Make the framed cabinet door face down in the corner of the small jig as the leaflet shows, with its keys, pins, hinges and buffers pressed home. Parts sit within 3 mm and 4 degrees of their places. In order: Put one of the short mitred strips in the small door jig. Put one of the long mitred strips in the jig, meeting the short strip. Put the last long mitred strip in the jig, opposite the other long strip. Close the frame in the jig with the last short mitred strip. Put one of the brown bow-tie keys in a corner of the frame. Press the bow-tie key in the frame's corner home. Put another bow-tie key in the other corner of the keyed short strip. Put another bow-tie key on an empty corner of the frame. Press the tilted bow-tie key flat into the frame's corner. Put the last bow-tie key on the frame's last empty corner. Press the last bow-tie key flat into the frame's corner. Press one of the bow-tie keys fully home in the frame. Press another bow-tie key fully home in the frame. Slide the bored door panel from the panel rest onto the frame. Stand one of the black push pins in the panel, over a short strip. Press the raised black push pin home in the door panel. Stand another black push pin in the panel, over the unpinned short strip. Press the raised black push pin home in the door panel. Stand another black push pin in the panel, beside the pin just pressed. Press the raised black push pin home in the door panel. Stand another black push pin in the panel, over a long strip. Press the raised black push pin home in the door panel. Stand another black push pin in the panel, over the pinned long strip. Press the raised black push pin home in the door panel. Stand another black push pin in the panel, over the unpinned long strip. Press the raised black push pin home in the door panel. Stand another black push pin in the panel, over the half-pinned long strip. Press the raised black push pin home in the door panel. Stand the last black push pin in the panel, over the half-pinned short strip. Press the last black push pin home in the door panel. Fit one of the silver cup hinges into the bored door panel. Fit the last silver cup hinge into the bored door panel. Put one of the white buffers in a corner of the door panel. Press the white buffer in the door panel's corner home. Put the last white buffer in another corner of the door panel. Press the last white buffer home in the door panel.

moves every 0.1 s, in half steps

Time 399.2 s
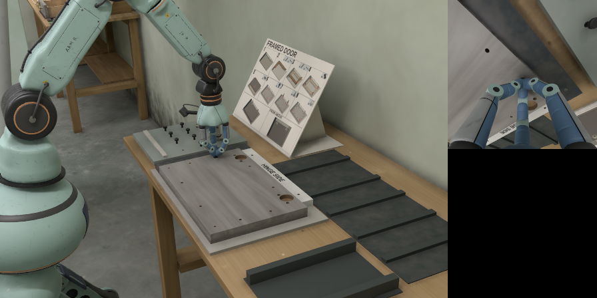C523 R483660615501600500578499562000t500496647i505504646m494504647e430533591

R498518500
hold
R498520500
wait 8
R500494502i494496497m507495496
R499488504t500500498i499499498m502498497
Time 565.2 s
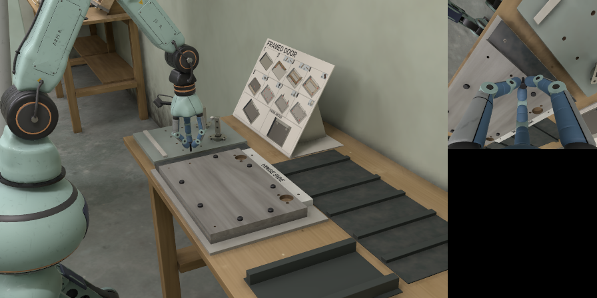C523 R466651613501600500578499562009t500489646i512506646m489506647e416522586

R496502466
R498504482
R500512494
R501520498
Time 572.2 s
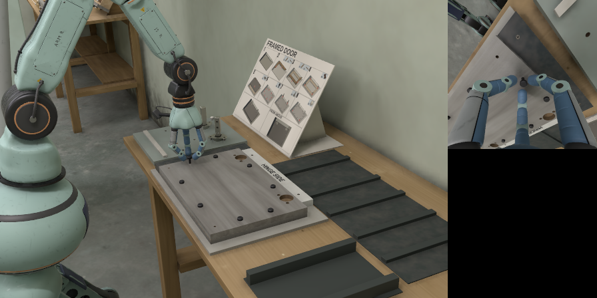C523 R465658607501600500578500562022t500481646i517510647m484509646e419524586

R500490500
R500490502
R500492502
R502494501
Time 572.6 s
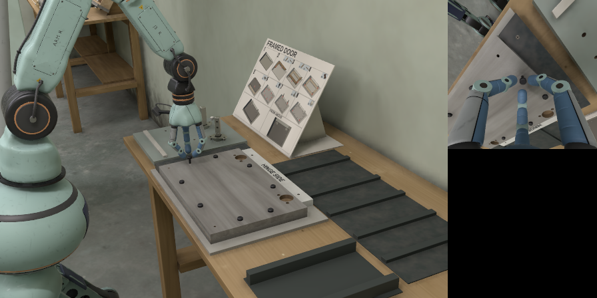C523 R465655608501600499578500562022t500481646i516510647m484509646e418523585

R502496500
R500498500
hold
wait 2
Rt500505500i496497500m504498500
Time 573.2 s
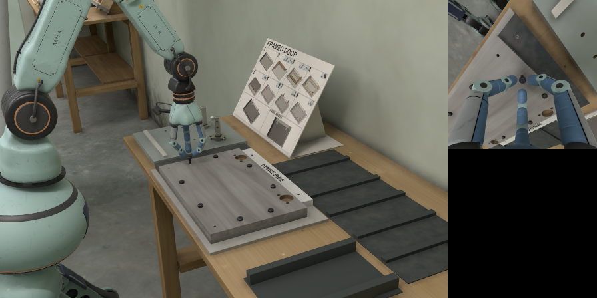C523 R465655608501600499578500562022t500481646i516510647m484509646e418523585

hold
Rt500505500i496497500m504498500
Rt500505500i495498500m504498500
Rt500505500i495498500m504498500
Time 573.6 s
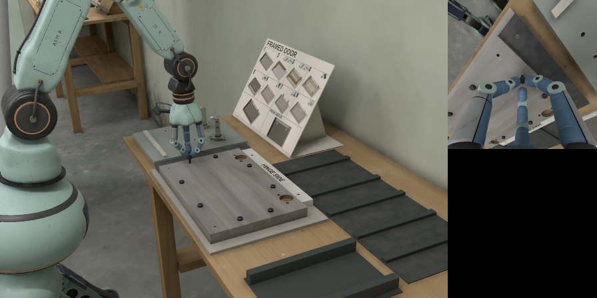C523 R465655608501600499578500562010t500488647i511507647m488507647e418523585

Rt500505500i495498500m504497500
Rt500505500i495497500m505497500
Rt500505500i495497500m505497500
Rt500504500i496497500m505497500
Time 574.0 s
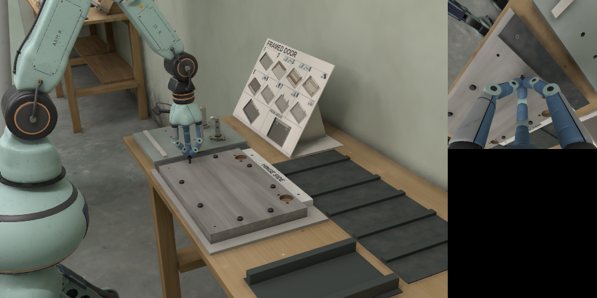C523 R465655608501600499578500562000t500493647i507505648m492504648e418523585

Rt500503498i496497497m504498497
Rt500508496i490494494m509495494
Rt500510495i487492492m512493492
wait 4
R500502500
R500506500
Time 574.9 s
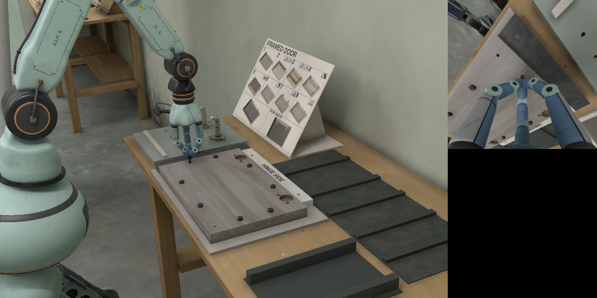C523 R465655608501600499578500562000t500494647i506504647m493504647e418523585

R500508500
R500508500
R500510500
R500510498
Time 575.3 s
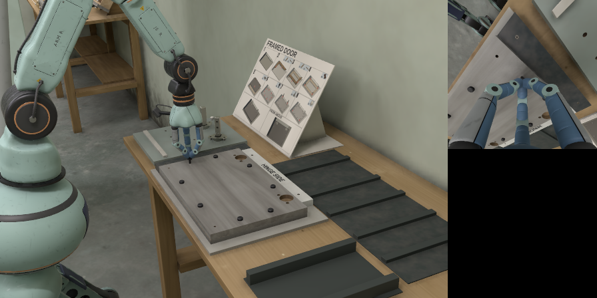C523 R465657608501600500578500562000t500494647i505504647m493504647e419523586

R500512498
R502512500
R502512500
R500500500
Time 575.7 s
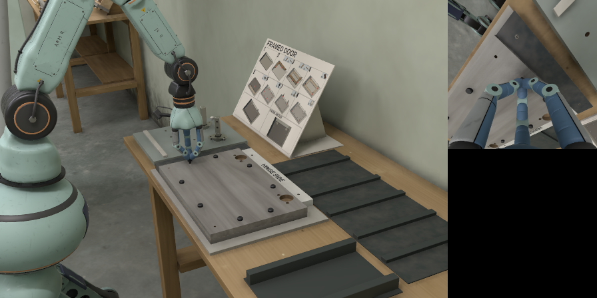C523 R465658608501600500578500562000t500494647i505504647m493504647e420524586

Rt500510495
hold
hold
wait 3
R500504500
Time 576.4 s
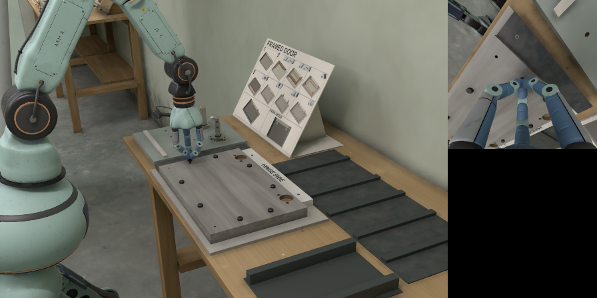C523 R465658608501600499578500562000t500494647i506504647m493504647e420524586

R500510500
R500514498t500508496i490493494m510494495
R500516498t500507497i491494495m509495496
R500516498
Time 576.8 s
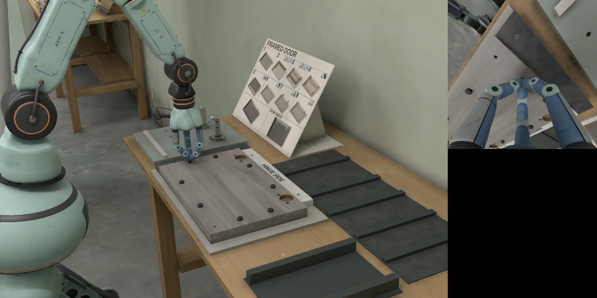C523 R465659608501600500578499562000t500494647i506504648m493504647e420524586

R500514500
R500512500
R500512500
R500514500
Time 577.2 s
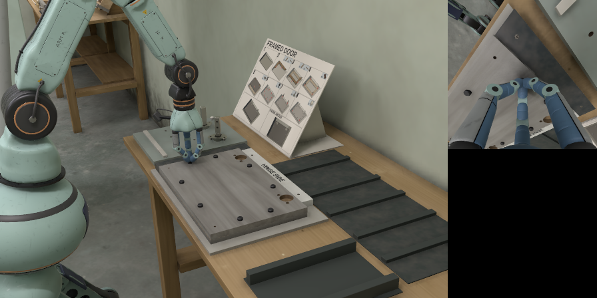C523 R465660608501600499578500562000t500494647i506504648m493504647e421525587

R500514500
R500514500
R500516500
hold
R500518500
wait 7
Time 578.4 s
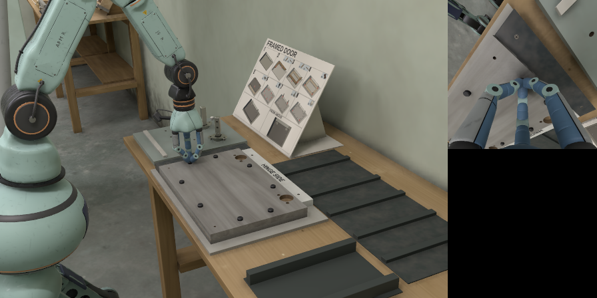C523 R465660608501600499578500562000t500494647i506504648m493504648e421525587

R502492500i491494495
R501482498500498502500t500500498i498498497m502498497
R502468500500492500500t500488499i509504498m492504498
R500460502500484500500t500485499i515508499m486508499
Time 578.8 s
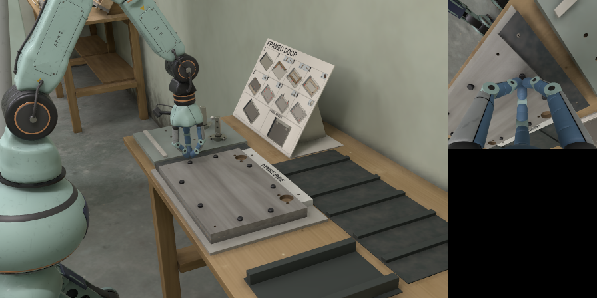C523 R466655608501600499576500566007t500488646i509505646m490505646e419523585

R502462510500476500500t500484500i514508500m486508500
R506470517500468500500
R508476525500464500500
R510478532500464500500
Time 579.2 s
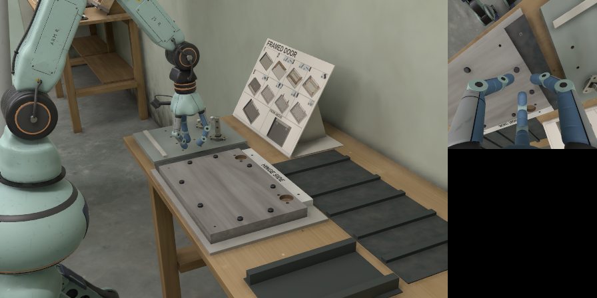C523 R467648612501600500558500582033t500475646i521512646m479512646e415521584

R514482540500464500500
R516486539500464502500
R516488539500464502500
R516490537500466500500
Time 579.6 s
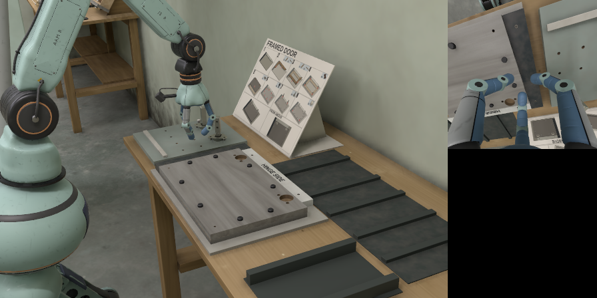C523 R470645620500600500534500594034t500475646i521512646m478512646e416522587

R515494535500464500500
R513494534500464500500
R513494534502464500500
R511496536502464500500
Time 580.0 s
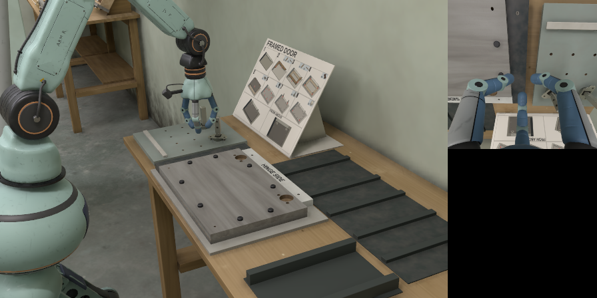C523 R473644628500600500506500600034t500475646i521512646m478512646e418524590

R511496536500466500500
R512496538500466500500
R514498540500464500500
R514498540500464500500
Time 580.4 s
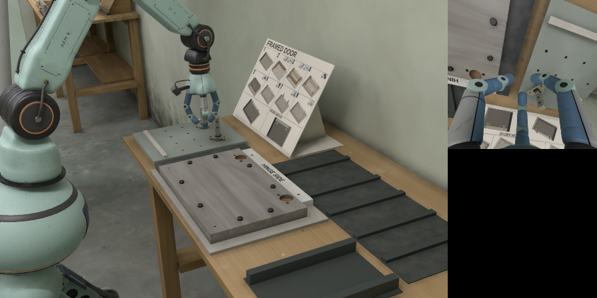C523 R476643637500600500479500598034t500475646i521512646m478512646e420527594

R515498542502464500500
R517498541502464500500
R517498541500466498500
R515500544500466498500
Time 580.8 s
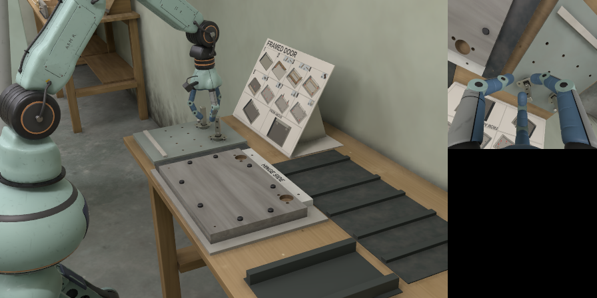C523 R479643646501600500454501589034t500475646i521512646m478512646e423531599

R516500546500464500500
R518498547502464500500
R518500545502468500500
R514500538500472500500
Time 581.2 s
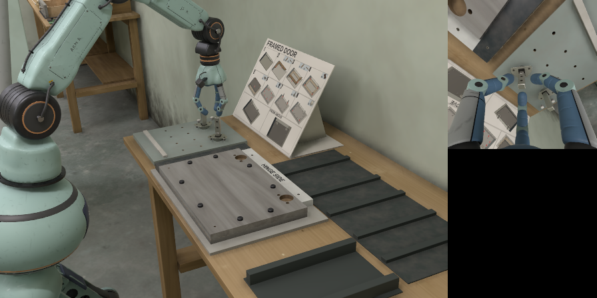C523 R483642656500600500433500574034t500475646i521512646m478512646e426536604

R510500531500480500500
R507500521502486500500
R503498512
R501500504500498500500
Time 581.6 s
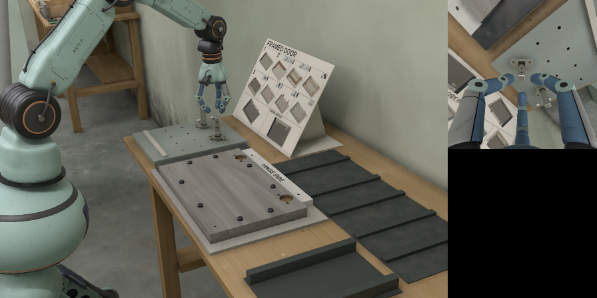C523 R484642660500600501427500568034t500475646i521512646m478512646e428538607

hold
hold
hold
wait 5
R500504500
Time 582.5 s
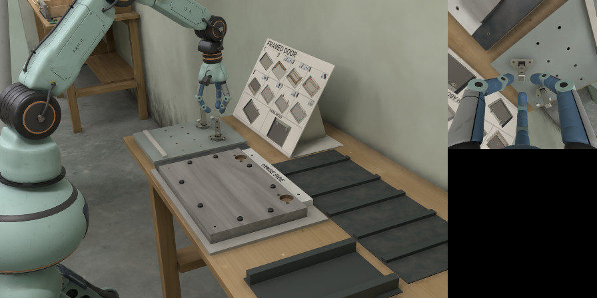C523 R484642660500600500427500568034t500475646i521512646m478512646e428539607

R500508500
R502512500
R502512500
R502510500
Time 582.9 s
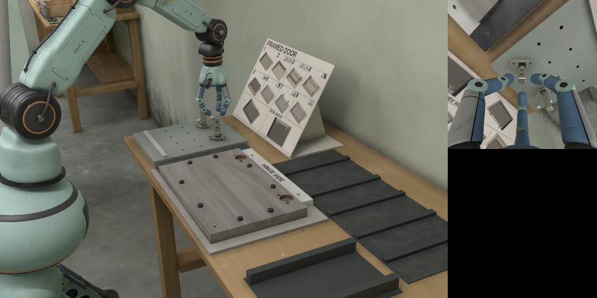C523 R484645660500600500427500568034t500475646i521512646m478512646e428540608

R500510502
R500512502
R500512500
R500512500
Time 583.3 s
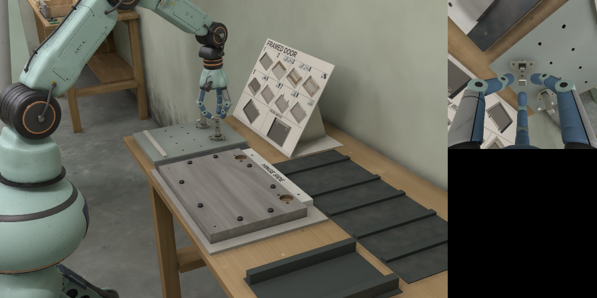C523 R485647660500600500427500568034t500475646i521512646m478512646e429541608

R500510500
R500510500
R500512500
R500512500
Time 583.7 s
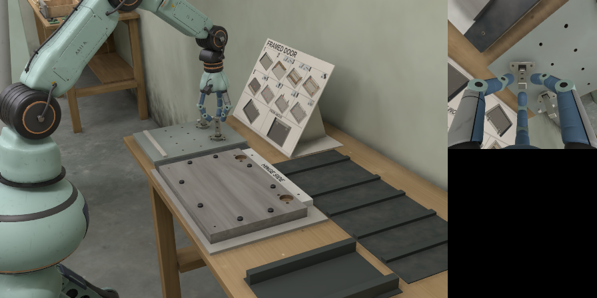C523 R485650660500600500427500568034t500475646i521512646m478512646e430542609

R500512498
R498512499
R500512498
R500512500
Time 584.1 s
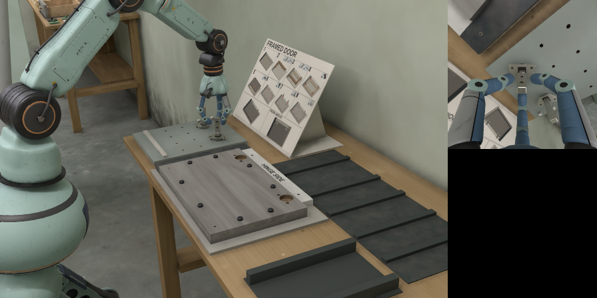C523 R484652659500600500427500568034t500475646i521512646m478512646e430543609

R500512500
R500512500
R500512500
R502510500
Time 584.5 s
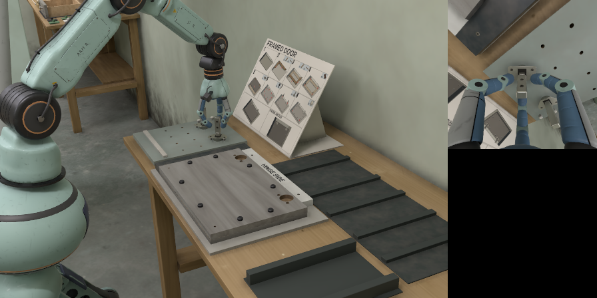C523 R484655659500600500427500568034t500475646i521512646m478512646e431544610

R502510500
R500510500
R500510500
hold
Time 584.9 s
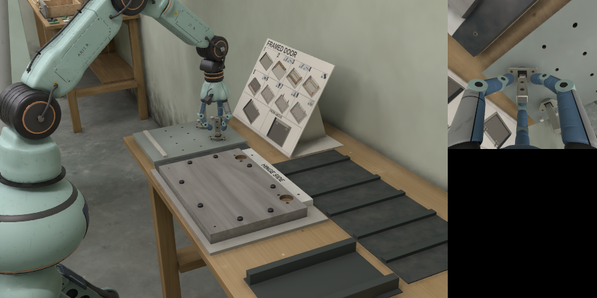C523 R485657659500600500427500568034t500475646i521512646m478512646e432545611

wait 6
Rt500501500i499500500
Rt500505500i496498500m504498500
hold
Rt500505500i496497500
Rt500505500i496497500m504498500
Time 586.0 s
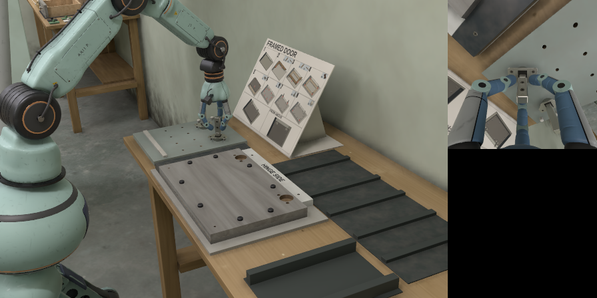C523 R485657659500600500427500568025t500480646i518510646m482511646e432545611

Rt500505500i496497500
Rt500505500i496498500m504498500
Rt500505500i496498500m504498500
Rt500499500i499500500m501499500
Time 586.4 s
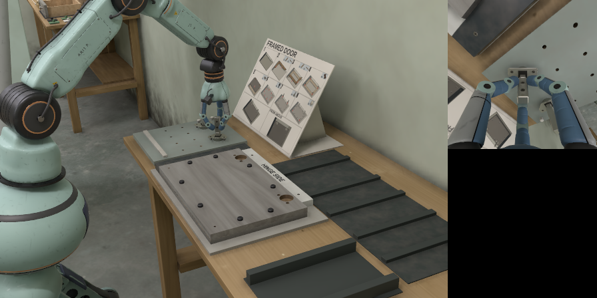C523 R485657659500600500427500568017t500485647i514508647m485509647e432545611

Rt500505497i493496496m506496497
R500502502t500510494i487492492m512493493
Rt500514493i484490490m516491491
R500500500i485491491
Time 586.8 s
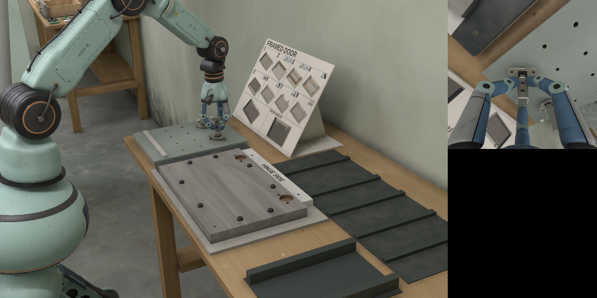C523 R485657660500600500427500568015t500486646i513507646m485508646e432545611

Rt500512494
hold
Rm515491491
hold
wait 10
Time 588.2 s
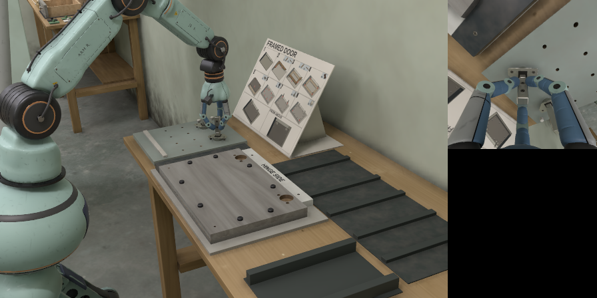C523 R485657660500600500427500568014t500486646i513507646m486508646e432545611

R498484500
R498468499
R501464496500502500500
R503468489500506500500
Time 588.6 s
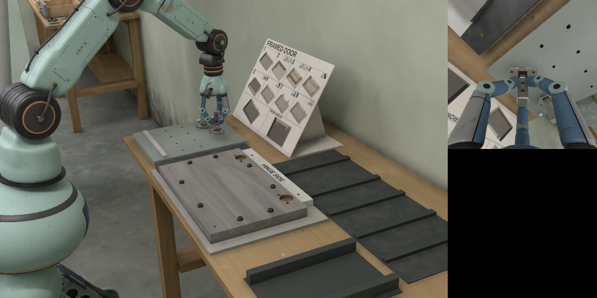C523 R485651659500600500427500569014t500486646i513507646m486508646e430542609

R511474470500510500500
R518480450500512500500
R523486434500514500500
R526490430500514500500
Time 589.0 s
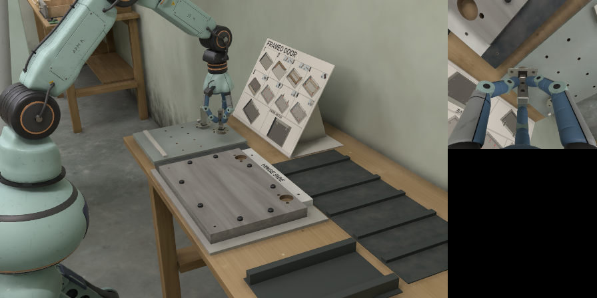C523 R489647648501600501434500575014t500486646i513507646m486508646e430538603

R524496432498514500500
R521498437498516500500
R520500441500516500500
R521498443500516500500
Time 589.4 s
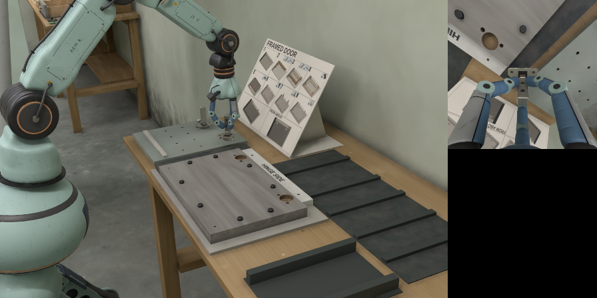C523 R494647634500600501444500583014t500486646i513507646m486508646e431536597

R519498444498516500500
R521496443498516500500
R520498441500516500500
R520500441500516500500
